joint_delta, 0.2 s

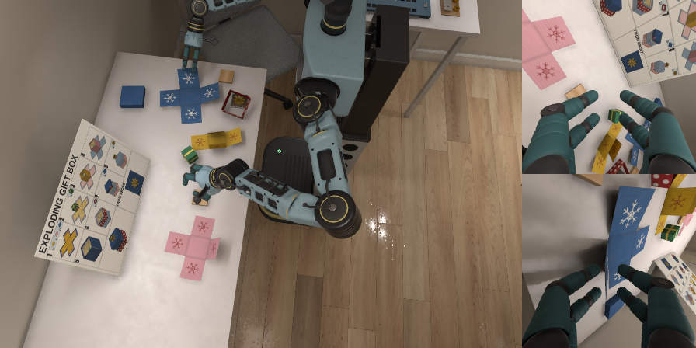R joints 35 39 -45 78 91 -62 -85, 530 -138 864, 13 68 -72, -19 73 66, 22, tips 19 -19 131, 19 19 131, -19 19 131, -19 -19 131. L joints 65 112 -89 139 56 -34 -165, 396 372 982, 61 -9 -79, 68 -45 58, 28, tips 19 22 131, 19 -22 131, -19 -21 131, -19 22 131. Torso joints 754. Base. Camera 165 760 2118, 3 -37 -93, -99 -13 2

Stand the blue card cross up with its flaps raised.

R497491499493497509500501t500501500i500500501m500499500r500500500 L500500500500500500500501t500500500i500500500m500500500r500500500 B500500500
